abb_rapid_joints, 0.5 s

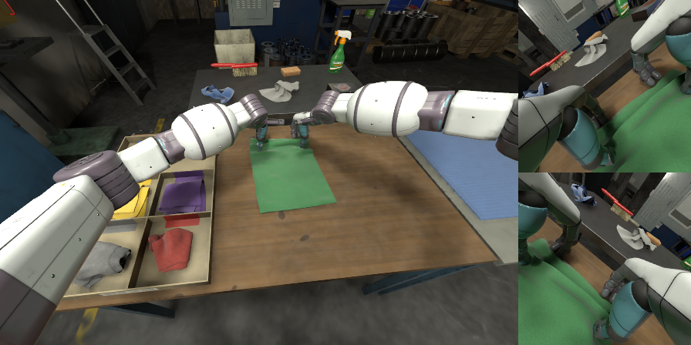R joints 109 46 -107 85 60 -39 47, 864 -254 821, -2 0 -100, 98 17 -2, 47, tips 21 24 153, 30 93 155, 6 90 154. L joints 90 16 -76 76 37 -66 53, 867 -81 821, -2 0 -100, -98 18 2, 47, tips 21 -25 153, 30 -93 155, 6 -91 154. Torso joints 456. Base. Head -6 50. Camera 203 -7 1408, 63 -6 -77, -10 -100 0
T_ROB_R: MoveAbsJ [109.4,45.8,-107.0,84.7,60.1,-39.5,47.0], vmax, fine, tool0;
T_ROB_R: g_MoveTo 46.9;
T_ROB_R: Set_thumb [20.9,24.1,153.4];
T_ROB_R: Set_index [29.8,92.7,154.8];
T_ROB_R: Set_middle [5.8,90.0,154.3];
T_ROB_L: MoveAbsJ [90.0,16.3,-76.3,76.0,37.1,-65.8,52.8], vmax, fine, tool0;
T_ROB_L: g_MoveTo 46.6;
T_ROB_L: Set_thumb [21.2,-25.1,153.3];
T_ROB_L: Set_index [29.8,-92.9,154.8];
T_ROB_L: Set_middle [5.9,-91.5,154.3];
Set_torso [455.6];
Set_base [0.0,0.0,0.0];
Set_head [-5.7,50.5];

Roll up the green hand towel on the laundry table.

T_ROB_R: MoveAbsJ [109.2,45.8,-107.0,84.7,59.7,-39.4,47.3], vmax, fine, tool0;
T_ROB_R: g_MoveTo 0.0;
T_ROB_R: Set_thumb [24.0,57.5,145.7];
T_ROB_R: Set_index [29.8,71.1,150.0];
T_ROB_R: Set_middle [5.8,77.1,151.3];
T_ROB_L: MoveAbsJ [89.8,16.2,-76.5,75.8,36.8,-65.6,52.9], vmax, fine, tool0;
T_ROB_L: g_MoveTo 0.0;
T_ROB_L: Set_thumb [24.0,-57.3,145.7];
T_ROB_L: Set_index [29.8,-70.4,150.8];
T_ROB_L: Set_middle [6.0,-78.8,152.1];
Set_base [0.1,0.0,0.0];
